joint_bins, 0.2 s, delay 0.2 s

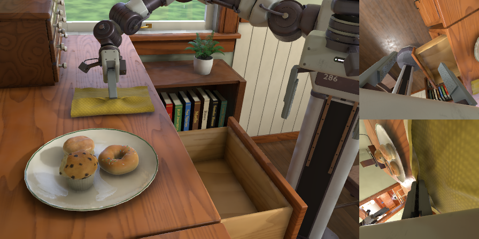R joints 25 105 -61 81 -6 55 -23, 412 -579 937, 59 54 -60, -45 -40 -80, 3. L joints 133 -9 -116 68 -77 51 163, 513 -47 1108, 0 0 -100, 0 -100 0, 104. Torso joints 663. Camera 1045 -46 1369, -77 -39 -51, -48 87 6

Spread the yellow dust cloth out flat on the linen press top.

139 129 112 118 137 141 130 0 128 128 128 128 128 128 128 255 128
